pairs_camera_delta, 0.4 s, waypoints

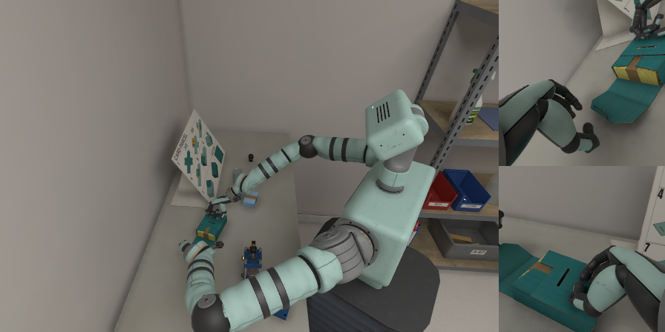R -145 220 1205, -21 97 10, -94 -23 26, 0, tips 16 30 88, 16 49 89, 6 37 61. L -211 323 1060, 0 62 79, 77 50 -40, 15, tips 14 -20 91, 14 -59 92, 5 -37 62. Base. Camera 958, 3 -78 -62

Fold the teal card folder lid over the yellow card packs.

R: position x=+0 y=+4 z=+3 rotation rx=-0.3 ry=-0.1 rz=+0.1 grip=+4 thumb thumb_x=-1 thumb_y=-3 thumb_z=+2 index index_x=-1 index_y=+2 index_z=+2 middle middle_x=+0 middle_y=+0 middle_z=+0 | L: position x=+0 y=+23 z=+17 rotation rx=+4.9 ry=-3.9 rz=-14.1 grip=-1 thumb thumb_x=+0 thumb_y=+0 thumb_z=+0 index index_x=+0 index_y=+0 index_z=+0 middle middle_x=+0 middle_y=+0 middle_z=-1 | base forward=+0 left=+0 turn_left=+0.0
